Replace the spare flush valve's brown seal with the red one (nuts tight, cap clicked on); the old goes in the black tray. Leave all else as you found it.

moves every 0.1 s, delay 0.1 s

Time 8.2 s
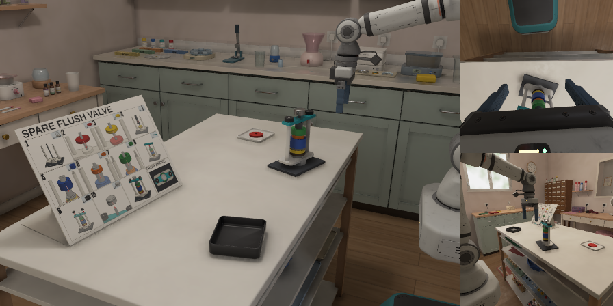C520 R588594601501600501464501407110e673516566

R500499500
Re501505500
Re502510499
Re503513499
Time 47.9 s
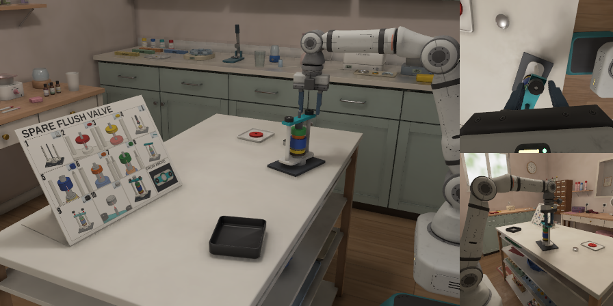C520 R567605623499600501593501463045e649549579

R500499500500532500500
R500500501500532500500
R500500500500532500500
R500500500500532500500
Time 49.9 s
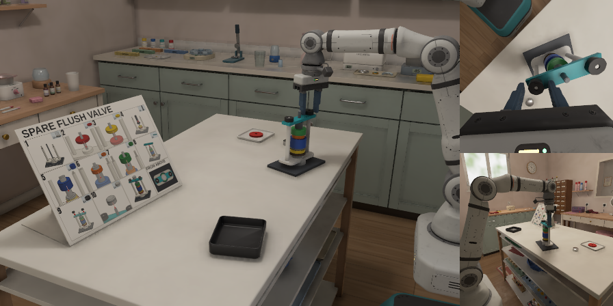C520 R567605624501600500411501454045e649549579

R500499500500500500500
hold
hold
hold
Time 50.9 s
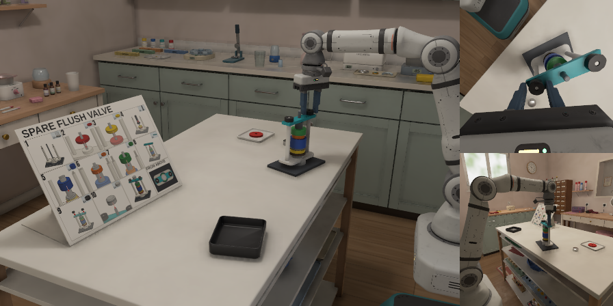C520 R567605624501600500410501457037e649549579

hold
R500500500500500500492
hold
hold
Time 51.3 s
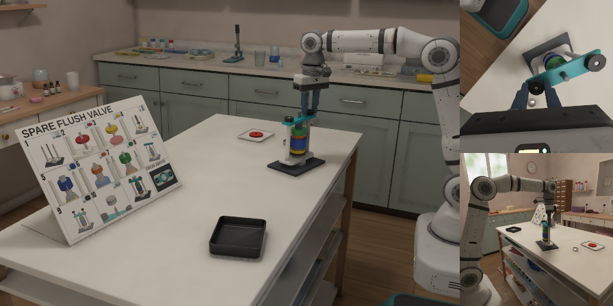C520 R567605624501600500410501457029e649549579

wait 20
R500500500500492500500
R500500500500479500500
R500500500500469500500
R500500500500465500500
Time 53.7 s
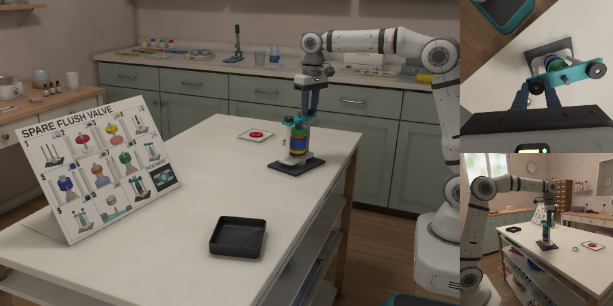C520 R567605624501600500420501440029e649549579

R500500500500465500500
R500500500500465500500
R500500500500465500500
R500500500500465500500
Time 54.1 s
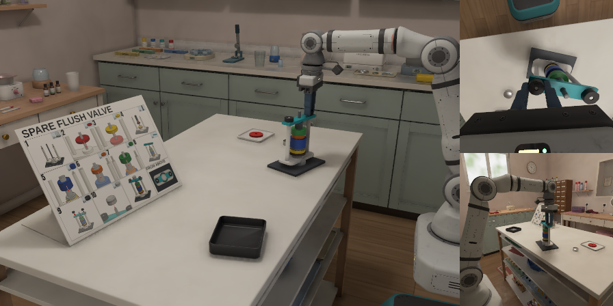C520 R567605624501600501459501409029e649549579

R500500500500465500500
R500500500500464500500
R500500500500464500500
R500500500500465500500
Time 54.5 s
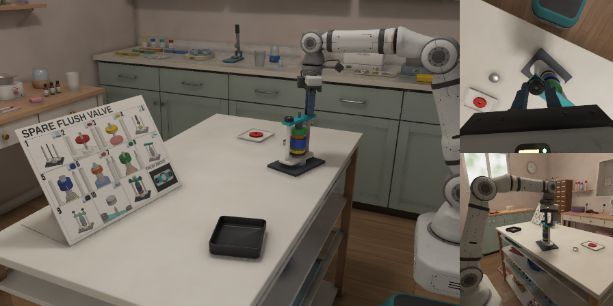C520 R567605624501600501510501400029e649549579

R500500500500465500500
R500500500500465500500
R500500500500465500500
R500500500500472500500
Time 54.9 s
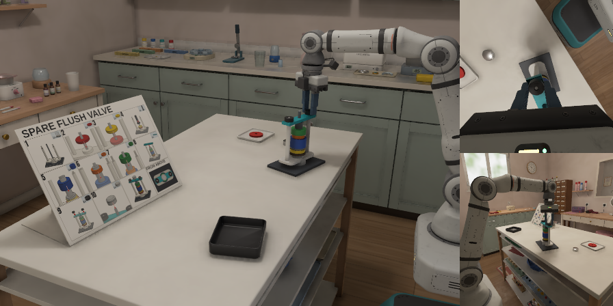C520 R567605624500600501557501418029e649549580

R500500500500486500500
hold
hold
hold
R500499500
hold
hold
R500500500
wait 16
R500500500500500500516
hold
hold
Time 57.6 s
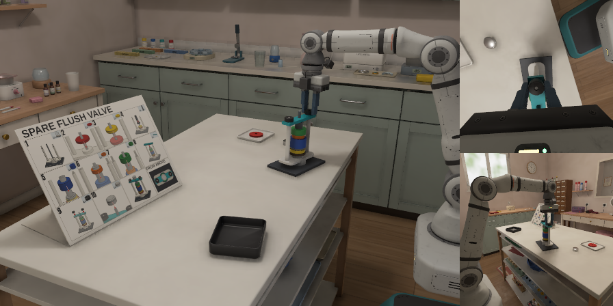C520 R567605623500600501571501430029e649549580

hold
hold
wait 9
R500500500500500500494
hold
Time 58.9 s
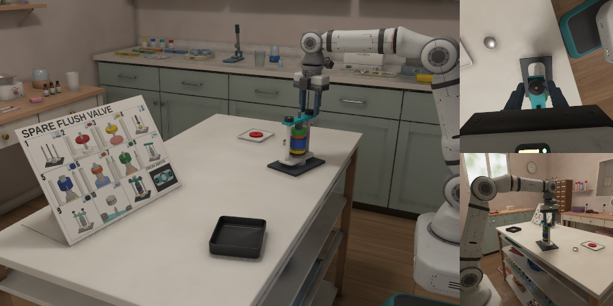C520 R567605623500600501571501430045e649549580

hold
R500499500500500500494
R500499500500500500494
R500500500500500500494
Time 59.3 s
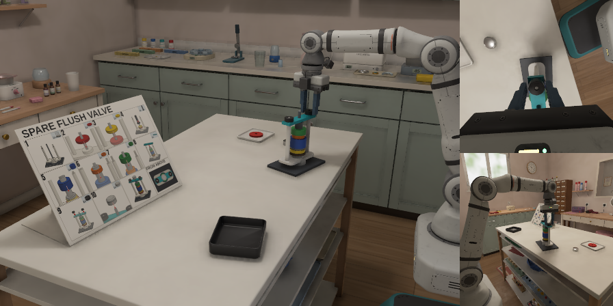C520 R567605624500600501571501430033e649549580

R500500500500500500494
R500500500500500500494
hold
R500500500500500500494
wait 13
R500500500500496500500
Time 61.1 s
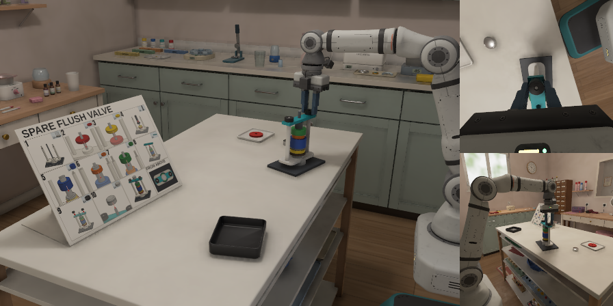C520 R567605623500600501571501430029e649549580

R500500500500490500500
R500500500500486500500
R500500500500484500500
R500500500500484500500
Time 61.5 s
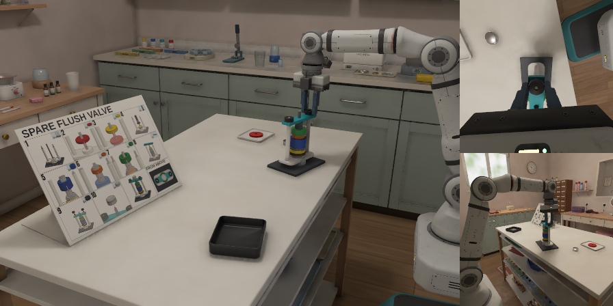C520 R567605623500600501579501439029e649549580

R500500500500484500500
R500500500500484500500
R500500500500484500500
R500500500500484500500
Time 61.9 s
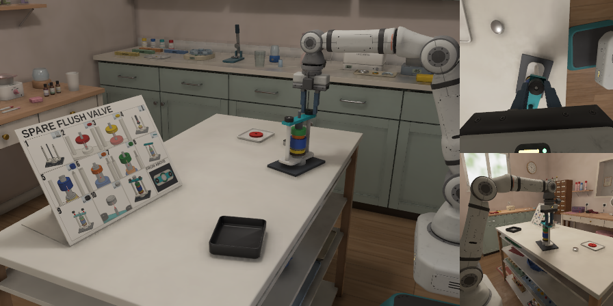C520 R567605623499600501591501459029e649549580

R500500500500484500500
R500500500500484500500
R500500500500484500500
R500500500500484500500
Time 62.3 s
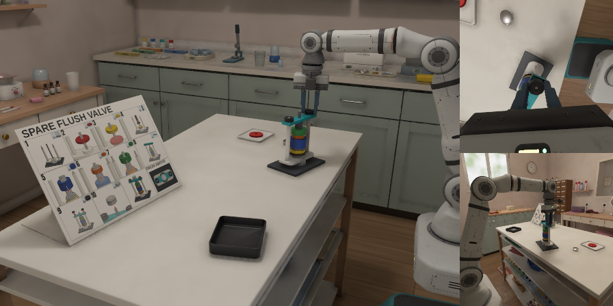C520 R567605623499600501598501481029e649549580

R500500500500484500500
R500500500500484500500
R500500500500484500500
R500500500500484500500
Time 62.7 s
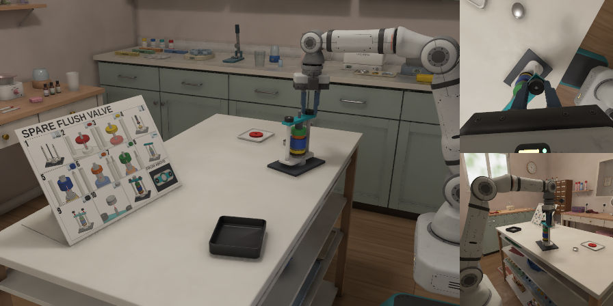C520 R567605623499600501600501505029e649549580

R500500500500485500500
R500500500500488500500
hold
R500500500500498500500
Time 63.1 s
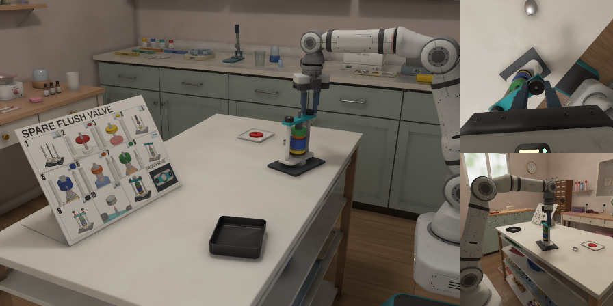C520 R567605623499600500597501525029e649549580

hold
hold
R500500500500500500516
hold
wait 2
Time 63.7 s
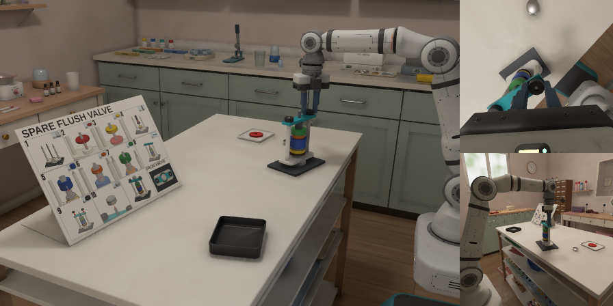C520 R567605623499600500596501527030e649549580

hold
hold
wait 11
R500500500500507500500
R500500500500519500500
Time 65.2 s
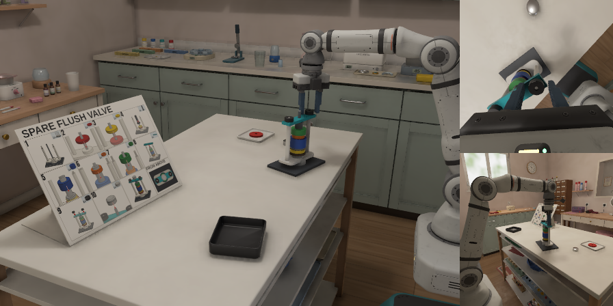C520 R567605623499600500596501527045e649549580

R500500500500529500500
R500499500500532500500
R500499500500532500500
R501500500500532500500
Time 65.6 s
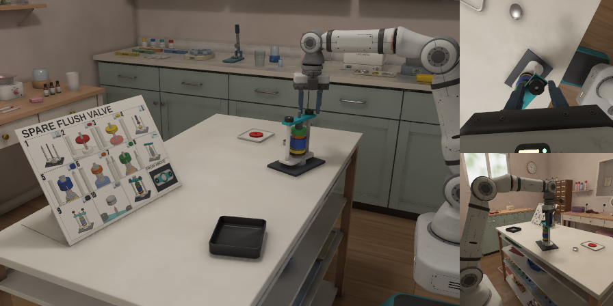C520 R567605623499600501600501492045e649549580

R501500500500532500500
R500500500500532500500
R499500500500532500500
R500500500500532500500
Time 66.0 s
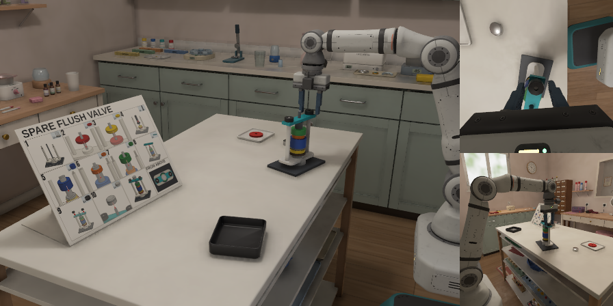C520 R567605623499600501585501448045e649549579

R500499499500531500500
R500499499500531500500
R500500500500532500500
R501500501500532500500
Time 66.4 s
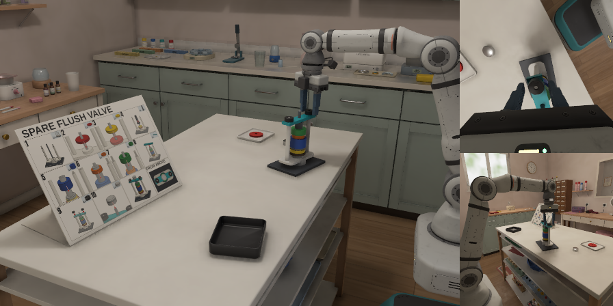C520 R567605623500600501553501415045e649549579

R501500501499532500500
R500500500499532500500
R500500500500532500500
R500500499500532500500
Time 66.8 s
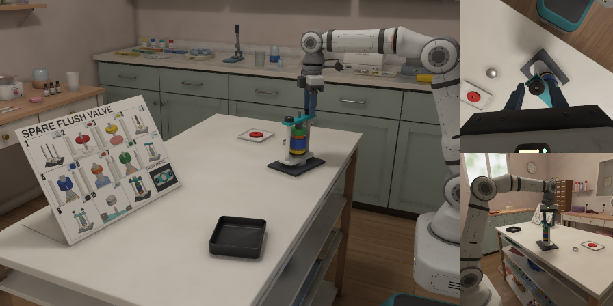C520 R567605624500600500509500400045e649549580

R500500499500532500500
R500500500500532500500
R500499500500531500500
R500499500500531500500
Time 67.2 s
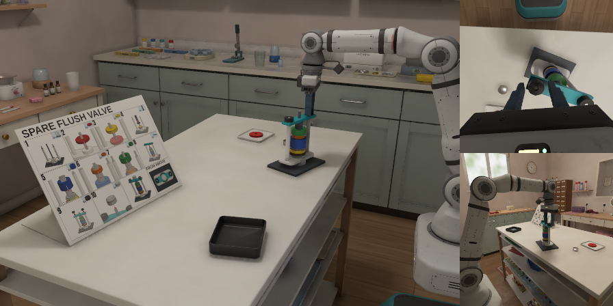C520 R567605624501600500463501407045e649549579

R500500500500532500500
R500500500500532500500
R500500500500532500500
R500500500500532500500
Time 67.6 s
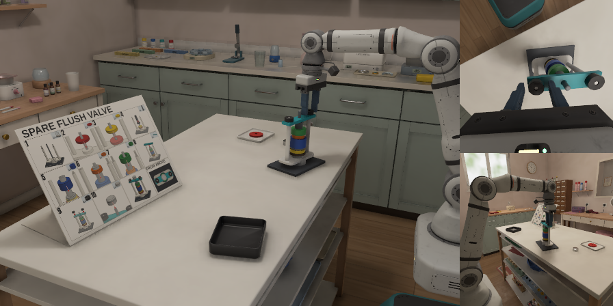C520 R567605624501600500426501433045e649549579

R500500500499532500500
R500500500499525500500
R500500501500513500500
hold
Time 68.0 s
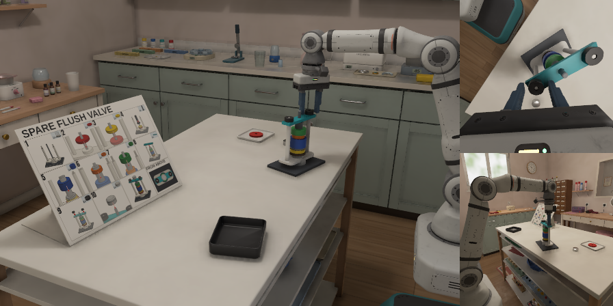C520 R567605624501600499404500470045e649549580

hold
R500499499
hold
hold
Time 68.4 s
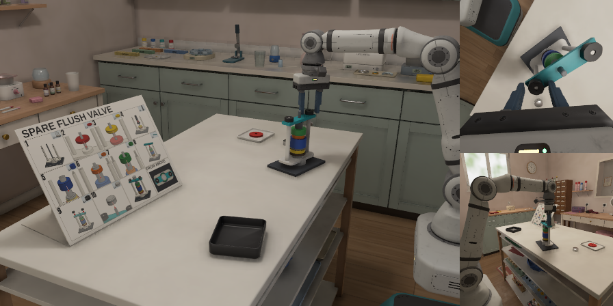C520 R567605624501600499404501473045e649549579

hold
R500500500500500500494
hold
R500500500500500500494
R500500500500500500494
hold
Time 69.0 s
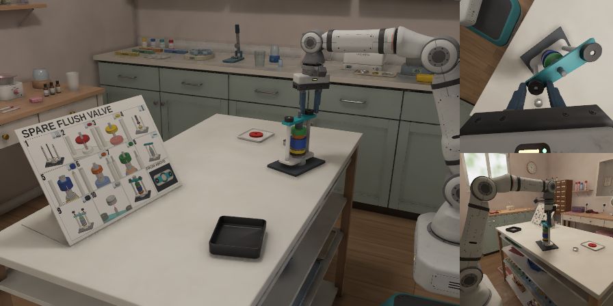C520 R567605624501600499404501473039e649549579

R500500500500500500494
hold
R500500500500500500494
hold
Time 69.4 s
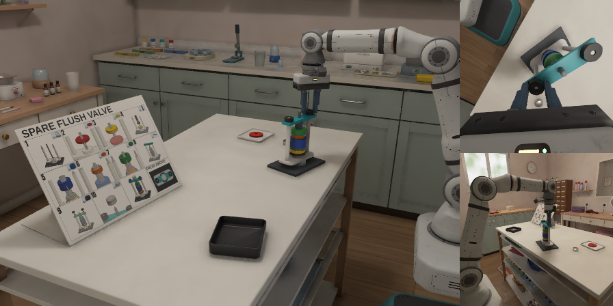C520 R567605624501600499404501473030e649549579

hold
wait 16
R500500500500491500500
R500500500500477500500
R500500500500466500500
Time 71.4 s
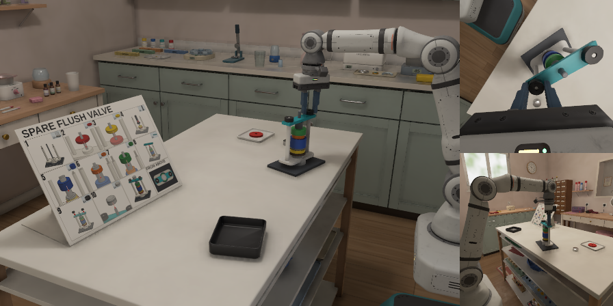C520 R567605624501600499406501465029e649549579

R500500500500462500500
R500500500500462500500
R500500500500462500500
R500500500500462500500
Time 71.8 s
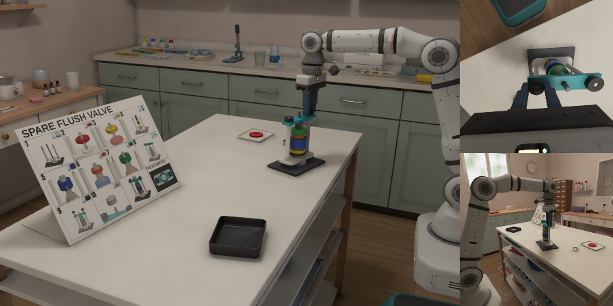C520 R567605624501600500438501422029e649549579

R500500500500462500500
R500500500500462500500
R500500500500462500500
R500500500500462500500
